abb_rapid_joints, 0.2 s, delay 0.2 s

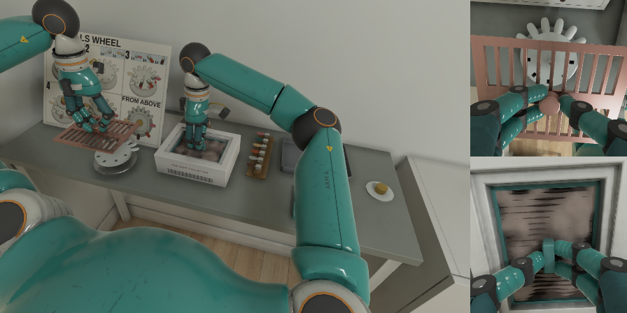R joints 140 27 -70 74 102 -102 -101, 497 100 869, 0 0 -100, -100 -4 0, 6, tips 0 -12 145, 12 12 146, -12 12 146. L joints 152 104 -77 119 -57 112 -34, 386 322 947, -1 0 -100, 4 -100 0, 11, tips 0 18 145, 12 -9 146, -12 -11 146. Torso joints 241. Base. Camera -19 -130 1326, 73 17 -67, 28 -96 6
T_ROB_R: MoveAbsJ [140.2,26.7,-69.6,74.4,102.2,-101.7,-101.4], vmax, fine, tool0;
T_ROB_R: g_MoveTo 6.2;
T_ROB_R: Set_thumb [0.0,-11.6,144.7];
T_ROB_R: Set_index [11.5,11.8,146.0];
T_ROB_R: Set_middle [-11.5,11.7,146.1];
T_ROB_L: MoveAbsJ [151.6,104.0,-77.5,118.7,-57.0,112.2,-34.0], vmax, fine, tool0;
T_ROB_L: g_MoveTo 10.6;
T_ROB_L: Set_thumb [0.0,17.7,144.9];
T_ROB_L: Set_index [11.5,-9.2,145.9];
T_ROB_L: Set_middle [-11.5,-10.8,146.3];
Set_torso [241.2];
Set_base [0.0,0.0,0.0];

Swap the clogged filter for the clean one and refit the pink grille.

T_ROB_R: MoveAbsJ [141.9,26.4,-68.4,72.3,103.0,-103.7,-102.3], vmax, fine, tool0;
T_ROB_R: g_MoveTo 0.0;
T_ROB_R: Set_thumb [0.0,9.0,133.7];
T_ROB_R: Set_index [11.5,-4.6,138.6];
T_ROB_R: Set_middle [-11.5,-4.7,138.6];
T_ROB_L: g_MoveTo 0.0;
T_ROB_L: Set_thumb [0.0,-2.4,136.0];
T_ROB_L: Set_index [11.5,5.2,138.9];
T_ROB_L: Set_middle [-11.5,7.6,137.9];
